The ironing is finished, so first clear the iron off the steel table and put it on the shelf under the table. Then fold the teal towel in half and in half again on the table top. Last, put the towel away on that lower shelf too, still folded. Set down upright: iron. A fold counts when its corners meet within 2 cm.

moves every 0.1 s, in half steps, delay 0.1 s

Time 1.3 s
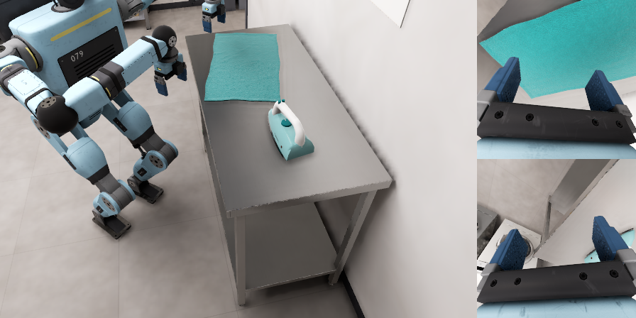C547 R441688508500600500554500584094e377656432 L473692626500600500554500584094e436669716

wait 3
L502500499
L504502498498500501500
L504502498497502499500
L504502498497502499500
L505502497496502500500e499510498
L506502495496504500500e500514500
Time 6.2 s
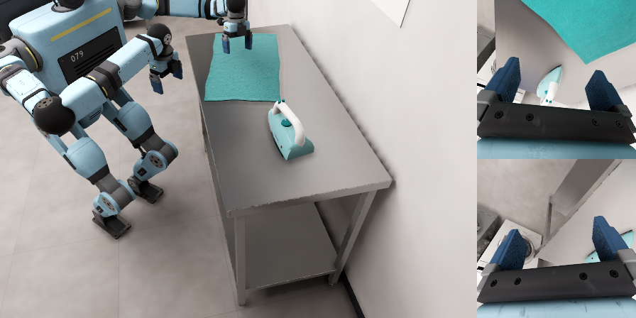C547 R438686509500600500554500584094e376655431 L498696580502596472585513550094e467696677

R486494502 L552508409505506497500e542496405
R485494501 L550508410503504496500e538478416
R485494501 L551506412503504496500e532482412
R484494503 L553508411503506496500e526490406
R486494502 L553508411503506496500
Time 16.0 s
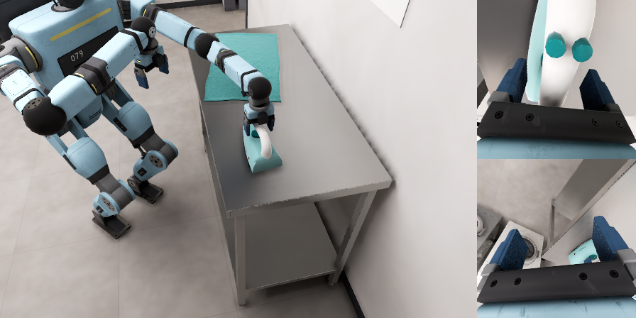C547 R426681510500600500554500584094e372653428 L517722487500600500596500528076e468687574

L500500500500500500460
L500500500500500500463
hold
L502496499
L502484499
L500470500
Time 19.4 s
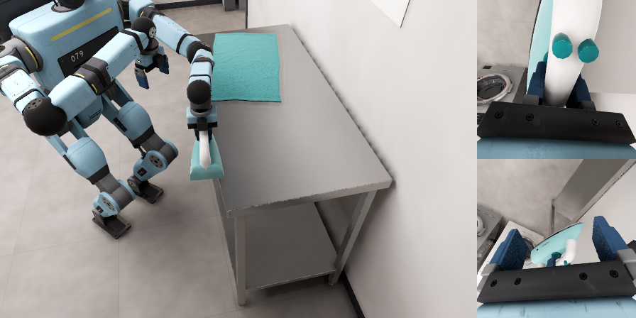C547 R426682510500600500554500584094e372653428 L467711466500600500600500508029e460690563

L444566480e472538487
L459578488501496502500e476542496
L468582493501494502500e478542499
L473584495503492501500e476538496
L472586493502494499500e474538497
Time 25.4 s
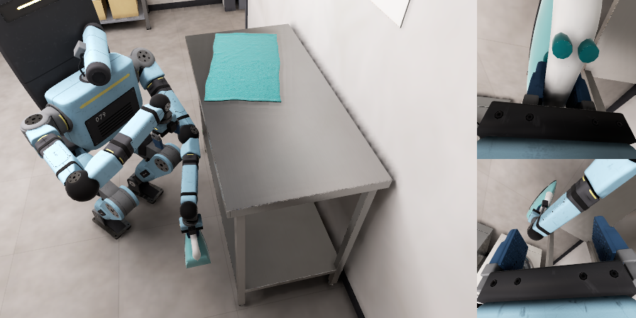C547 R426755510500600500554500584094e372726428 L447858463499600500597501523029e439796561

L572524559502498499500e536508547
L575524560e534508548
L573526561502498499500e531506547
L572524563e529508548
L570524564e526506550
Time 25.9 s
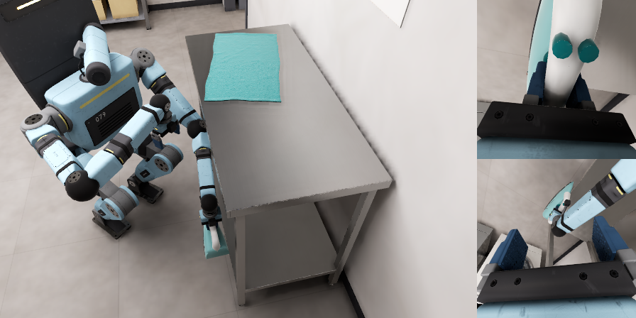C547 R426755510500600500554500584094e372726428 L467868479500600500597500524029e448799575

L569524567500498500500e525506548
L569522567e524504546
L567522568e522502543
L566522566e519502540
L564526565502498499500e515502533
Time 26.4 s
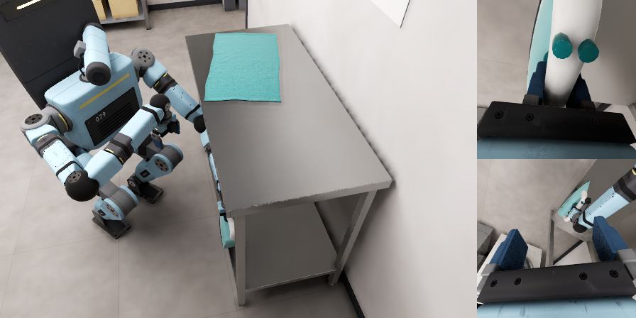C547 R426755510500600500554500584094e372726428 L487877498500600500597500525029e454801588

L559532559e509502520
L543540544e498504501
L526544527e488506484
L511540510e485504472
L504528503e486500471
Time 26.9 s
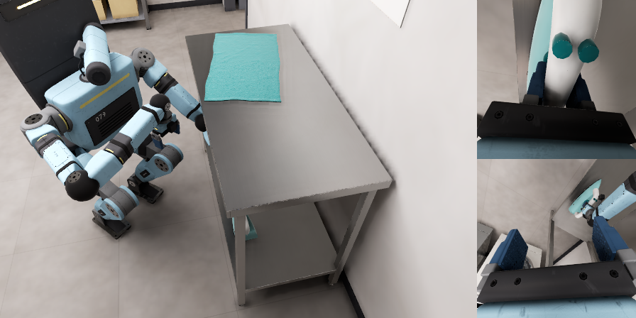C547 R426755510500600500554500584094e372726428 L500888511500600500597500526029e454803591

L499508498e492502484
Le501500497
hold
hold
hold
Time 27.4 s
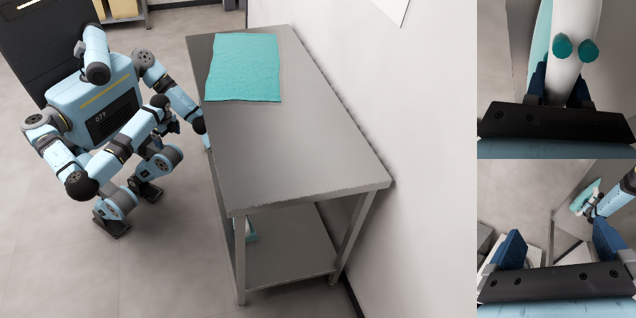C547 R426755510500600500554500584094e372726428 L501895512500600500597500526029e452803587

hold
L502492499
L503492496
hold
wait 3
L502496499
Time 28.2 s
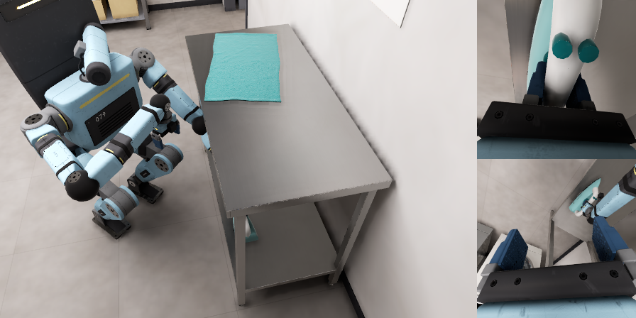C547 R426755510500600500554500584094e372726428 L501895512500600500597500526029e451803586

L502500499
L500502500
L500502500
L499502498
L500502500
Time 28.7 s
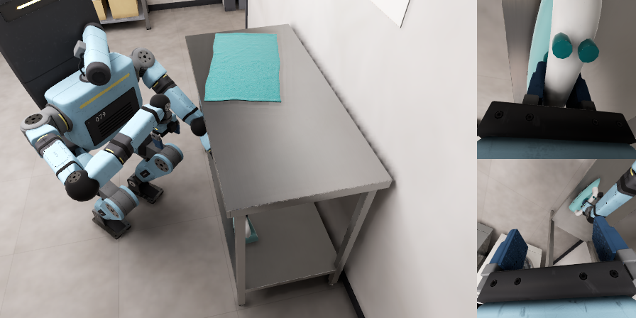C547 R426755510500600500554500584094e372726428 L501897512500600500597500526029e450803584

L500492500
hold
hold
hold
hold
hold
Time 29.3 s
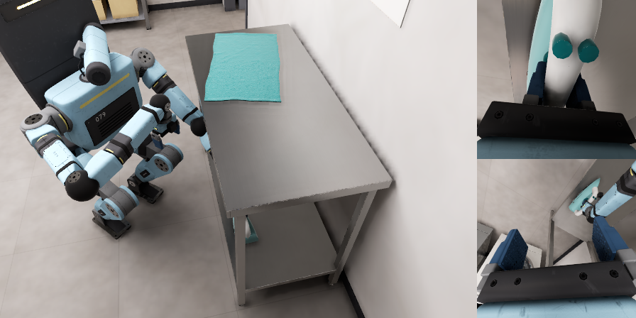C547 R426755510500600500554500584094e372726428 L501897512500600500597500526029e450803583

L500500500500500500540
L502498499500500500540
L502474499500500500540
L499448503
L495424498
L487416486500502500493
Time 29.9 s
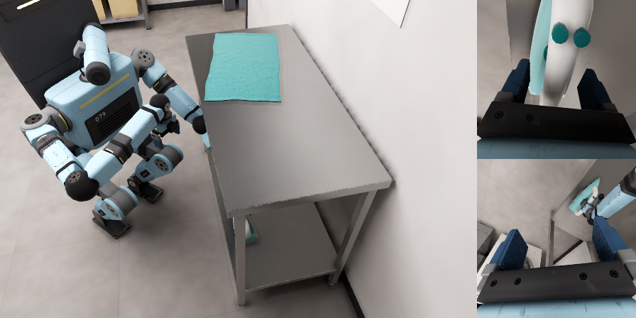C547 R426755510500600500554500584094e372726428 L501891511501600500597500526069e453803589

L466434461500508500500
L445460435501512502493
L434474421501514502500e483488446
L433476419500514500492e481486441
L436472420500514500500
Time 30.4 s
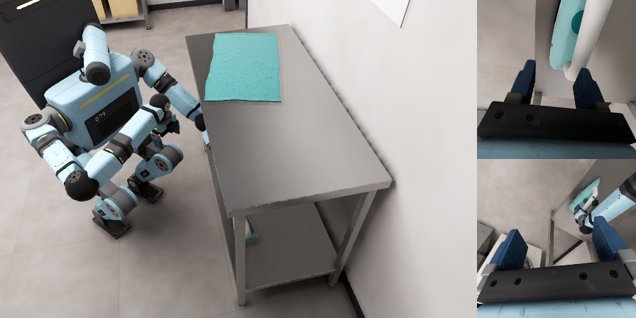C547 R426755510500600500554500584094e372726428 L490875498500600500598500518055e455800588

L437468423501514502495
L436460426500514500500
L437452428500514500500
L440446433500512500500
L442440437500512500500
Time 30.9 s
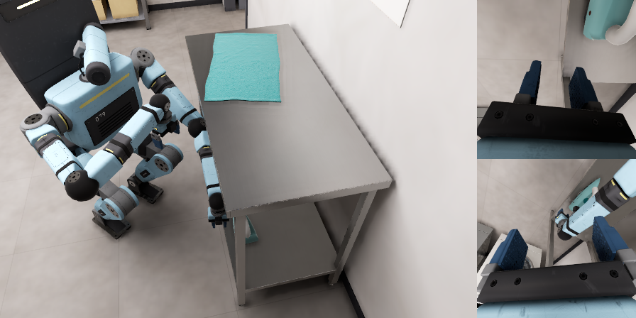C547 R426755510500600500554500584094e372726428 L473865477500600500600500504042e448796571

L443432441500512500500
L445428444500512500500e488466461
L447426448500512500500e490462460
L447426450500512500500
L447428450499510503500
